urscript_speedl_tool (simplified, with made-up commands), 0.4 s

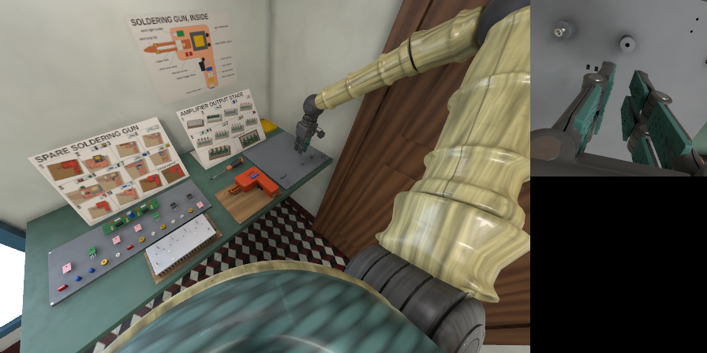R 178 553 714, -8 99 10, -80 0 -60, 19. Base. Head -27 47. Camera 1454, 0 73 68, 100 0 0

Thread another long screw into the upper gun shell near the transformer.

speedl(in_tool([0.019, -0.145, 0.024, -0.16, 0.00, -1.13]), a=5)
rq_move(212)
set_base([0.000, 0.000, 0.000])
set_head([0.00, 0.00])
